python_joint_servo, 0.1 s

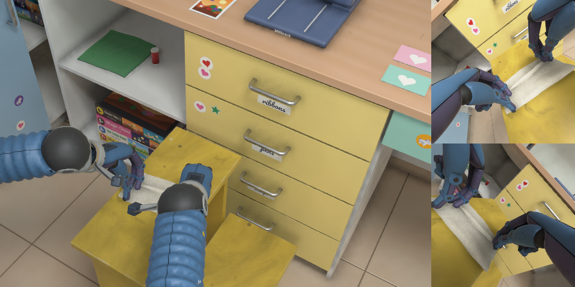R joints 49 12 -85 85 34 -32 17, 595 268 524, 10 22 -97, 41 88 24, 0, tips 15 40 143, 23 46 142, 6 46 143, -10 36 58. L joints -15 14 -4 121 -17 -76 66, 465 335 517, 13 -11 -98, -63 -77 0, 17, tips 15 -26 144, 24 -59 143, 6 -57 142, -9 -31 71. Torso joints 322. Camera 457 -385 1448, 18 65 -74, 97 -24 3
right.servo_j([0.862, 0.215, -1.487, 1.486, 0.592, -0.551, 0.301])
right.gripper.move(0.000)
right.move_thumb(0.015, 0.040, 0.143)
right.move_index(0.023, 0.046, 0.142)
right.move_middle(0.006, 0.046, 0.143)
right.move_ring(-0.010, 0.036, 0.058)
left.servo_j([-0.265, 0.240, -0.074, 2.120, -0.296, -1.324, 1.146])
left.gripper.move(0.017)
left.move_thumb(0.015, -0.026, 0.144)
left.move_index(0.024, -0.059, 0.143)
left.move_middle(0.006, -0.057, 0.142)
left.move_ring(-0.009, -0.031, 0.071)
torso.move(0.322)

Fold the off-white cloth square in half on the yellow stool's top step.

right.move_thumb(0.016, 0.056, 0.141)
right.move_index(0.021, 0.039, 0.139)
right.move_middle(0.006, 0.037, 0.138)
right.move_ring(-0.009, 0.035, 0.058)
left.servo_j([-0.262, 0.243, -0.071, 2.114, -0.291, -1.319, 1.145])
left.gripper.move(0.045)
left.move_thumb(0.015, -0.009, 0.144)
left.move_index(0.024, -0.069, 0.143)
left.move_middle(0.006, -0.076, 0.143)
left.move_ring(-0.009, -0.031, 0.070)
